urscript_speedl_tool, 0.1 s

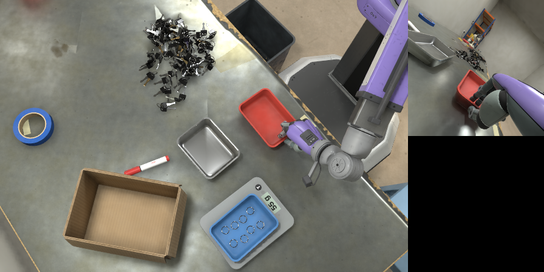R 245 1164 391, -20 94 26, -56 -33 76, 7, tips 16 37 121, 23 59 122, 6 60 122, -9 31 77, -18 32 69. Camera 1196, 1 95 32, 100 -1 0

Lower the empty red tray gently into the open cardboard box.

speedl(in_tool([0.000, 0.000, 0.000, 0.00, 0.00, 0.00]), a=5)
rq_move(247)
set_thumb([0.000, 0.000, 0.000])
set_index([0.006, -0.021, -0.002])
set_middle([0.000, 0.000, 0.000])
set_ring([0.000, 0.000, 0.000])
set_little([0.000, 0.000, 0.000])
